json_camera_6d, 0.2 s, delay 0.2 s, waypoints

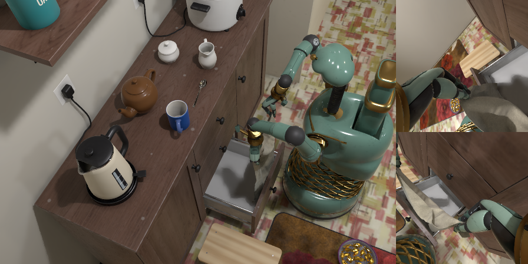R 336 -75 1833, 36 70 61, -87 3 49, 0, tips 12 34 106, 17 41 105, 2 39 106. L 251 116 1745, 29 31 90, 10 -95 30, 0, tips 12 -36 105, 19 -39 104, 3 -42 107. Camera 2068, -10 -54 -84
{"right": {"position": [0.336, -0.075, 1.833], "rotation": [-0.327, 0.711, -0.622, -0.872, 0.025, 0.488], "gripper": 0.000, "thumb": [0.012, 0.034, 0.106], "index": [0.017, 0.041, 0.105], "middle": [0.002, 0.039, 0.106]}, "left": {"position": [0.251, 0.116, 1.745], "rotation": [-0.952, 0.000, 0.308, 0.096, -0.951, 0.295], "gripper": 0.000, "thumb": [0.012, -0.036, 0.105], "index": [0.019, -0.039, 0.104], "middle": [0.003, -0.042, 0.107]}}

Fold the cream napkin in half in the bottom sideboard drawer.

{"right": {"position": [0.337, -0.062, 1.855], "rotation": [-0.325, 0.711, -0.624, -0.877, 0.020, 0.479], "gripper": 0.000, "thumb": [0.014, 0.049, 0.101], "index": [0.016, 0.032, 0.101], "middle": [0.004, 0.034, 0.104]}, "left": {"position": [0.250, 0.130, 1.768], "rotation": [-0.953, -0.001, 0.302, 0.093, -0.952, 0.291], "gripper": 0.000, "thumb": [0.014, -0.050, 0.101], "index": [0.017, -0.031, 0.102], "middle": [0.004, -0.035, 0.104]}}
